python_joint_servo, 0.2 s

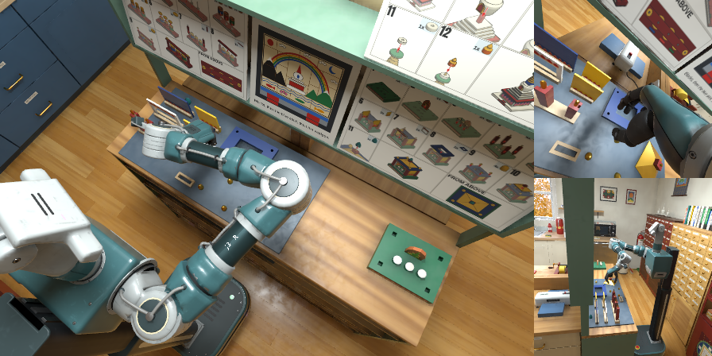R joints 101 15 -94 119 63 -93 104, 437 94 164, -2 0 -100, 100 1 -2, 37, tips 14 21 124, 24 73 126, 6 72 125, -10 40 66, -21 39 60. Torso joints 690. Base. Camera 183 -367 1027, 30 26 -92, 57 -82 -5
arm.servo_j([1.758, 0.266, -1.637, 2.085, 1.107, -1.619, 1.812])
arm.gripper.move(0.037)
arm.move_thumb(0.014, 0.021, 0.124)
arm.move_index(0.024, 0.073, 0.126)
arm.move_middle(0.006, 0.072, 0.125)
arm.move_ring(-0.010, 0.040, 0.066)
arm.move_little(-0.021, 0.039, 0.060)
torso.move(0.690)
base.move(0.000, 0.000, 0.000)

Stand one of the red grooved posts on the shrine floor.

arm.servo_j([1.759, 0.127, -1.623, 1.982, 1.109, -1.625, 1.825])
arm.move_thumb(0.015, 0.020, 0.124)
arm.move_ring(-0.010, 0.040, 0.065)
arm.move_little(-0.021, 0.039, 0.059)
